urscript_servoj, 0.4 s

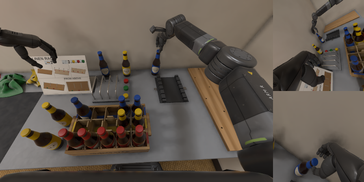R joints 88 14 -81 38 68 -53 21, 741 -150 1035, 8 2 -100, 99 12 9, 43, tips 15 18 124, 21 76 125, 4 76 125, -13 77 121, -28 79 109. L joints 91 77 -71 92 117 -77 -39, 443 381 1144, 5 -7 -100, -57 82 -9, 40, tips 15 -19 125, 21 -74 125, 4 -74 126, -13 -75 122, -28 -76 110. Torso joints 342. Base. Head 0 52. Camera 74 2 1426, 61 0 -79, 0 -100 0
servoj([1.5345, 0.2469, -1.4205, 0.6620, 1.1942, -0.9185, 0.3702]) # right
rq_move(140) # right
set_thumb([0.015, 0.018, 0.124]) # right
set_index([0.021, 0.076, 0.125]) # right
set_middle([0.004, 0.076, 0.125]) # right
set_ring([-0.013, 0.077, 0.121]) # right
set_little([-0.028, 0.079, 0.109]) # right
servoj([1.5904, 1.3505, -1.2376, 1.5996, 2.0504, -1.3408, -0.6864]) # left
rq_move(149) # left
set_thumb([0.015, -0.019, 0.125]) # left
set_index([0.021, -0.074, 0.125]) # left
set_middle([0.004, -0.074, 0.126]) # left
set_ring([-0.013, -0.075, 0.122]) # left
set_little([-0.028, -0.076, 0.110]) # left
set_torso([0.342])
set_base([0.000, 0.000, 0.0000])
set_head([0.0005, 0.8996])

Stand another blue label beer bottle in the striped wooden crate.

servoj([1.5147, 0.2515, -1.4234, 0.6723, 1.1815, -0.9018, 0.3826]) # right
rq_move(139) # right
set_middle([0.004, 0.075, 0.125]) # right
set_ring([-0.013, 0.076, 0.121]) # right
set_little([-0.028, 0.078, 0.109]) # right
rq_move(148) # left
set_thumb([0.015, -0.020, 0.125]) # left
set_base([0.000, 0.000, -0.0003])
set_head([-0.0015, 0.9002])
